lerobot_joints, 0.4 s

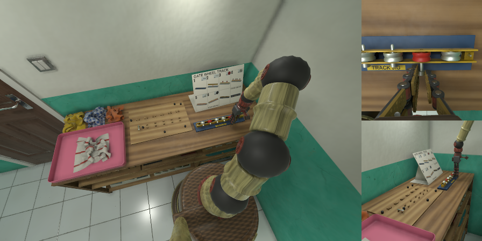R joints 38 21 40 88 0 31 -41, 460 -340 53, 0 0 -100, 3 -100 0, 12. Torso joints 255. Base. Camera 43 169 932, 50 -13 -85, -25 -97 0
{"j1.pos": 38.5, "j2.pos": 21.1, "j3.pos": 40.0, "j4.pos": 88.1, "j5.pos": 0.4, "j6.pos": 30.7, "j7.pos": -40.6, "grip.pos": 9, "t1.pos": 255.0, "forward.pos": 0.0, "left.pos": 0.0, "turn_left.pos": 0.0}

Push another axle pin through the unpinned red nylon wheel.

{"j1.pos": 38.3, "j2.pos": 21.2, "j3.pos": 39.8, "j4.pos": 87.9, "j5.pos": 0.6, "j6.pos": 30.8, "j7.pos": -40.6, "grip.pos": 5, "t1.pos": 255.0, "forward.pos": 0.0, "left.pos": 0.0, "turn_left.pos": 0.0}
